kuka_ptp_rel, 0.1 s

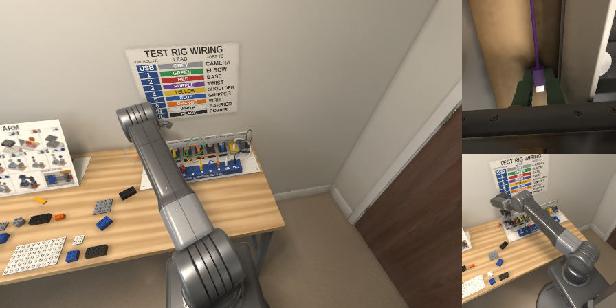R joints -20 81 28 1 74 107, 769 196 17, -5 0 -100, -100 -4 5, 16. Torso joints 530. Base. Head -12 44. Camera -86 -16 755, 70 -15 -70, -21 -98 0

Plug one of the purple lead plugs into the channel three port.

PTP_REL {A1 0.06, A2 -1.11, A3 0.59, A4 -0.01, A5 0.51, A6 -0.04}
GRIP(0.0)
